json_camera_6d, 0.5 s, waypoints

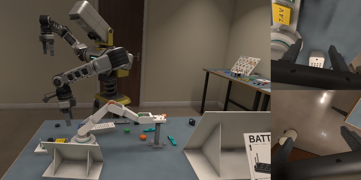R -587 -250 1224, -4 96 28, 71 23 -67, 110. L -327 151 903, 6 94 34, -21 -32 92, 62. Base. Camera 513, 4 -96 -28
{"right": {"position": [-0.587, -0.250, 1.224], "rotation": [0.704, -0.177, 0.688, 0.709, 0.226, -0.668], "gripper": 0.110}, "left": {"position": [-0.327, 0.151, 0.903], "rotation": [-0.976, 0.127, -0.178, -0.210, -0.318, 0.924], "gripper": 0.062}, "base": [0.000, 0.000, 0.000]}

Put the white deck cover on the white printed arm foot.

{"right": {"position": [-0.587, -0.250, 1.223], "rotation": [0.704, -0.176, 0.688, 0.709, 0.226, -0.668], "gripper": 0.110}, "left": {"position": [-0.211, 0.145, 0.966], "rotation": [-0.927, 0.294, -0.234, -0.320, -0.290, 0.902], "gripper": 0.082}, "base": [0.000, 0.000, 0.000]}
